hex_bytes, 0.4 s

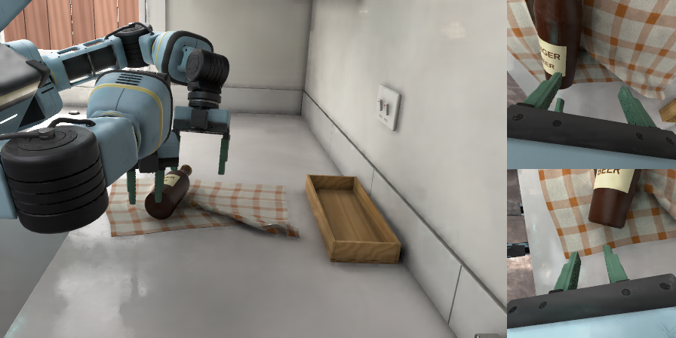R -183 360 842, -7 98 20, 95 0 32, 36. L -97 337 953, -4 93 -37, 100 0 -10, 88. Base. Camera 433, 2 33 94, 100 -6 0

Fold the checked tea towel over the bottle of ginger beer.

800800800800800800ABA8008008008008008003285BB7CC8B7
